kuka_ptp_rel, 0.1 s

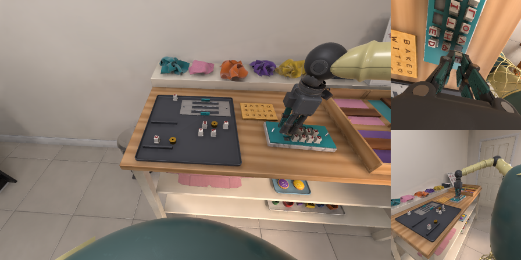R joints 129 38 56 118 114 70 141, 629 -113 927, 0 1 -100, -96 -26 0, 15. Torso joints 505. Camera 124 28 1353, 63 26 -73, 37 -93 0

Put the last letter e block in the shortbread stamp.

PTP_REL {A1 -0.67, A2 0.21, A3 0.13, A4 0.15, A5 -0.70, A6 -0.12, A7 0.27}
GRIP(9.3)
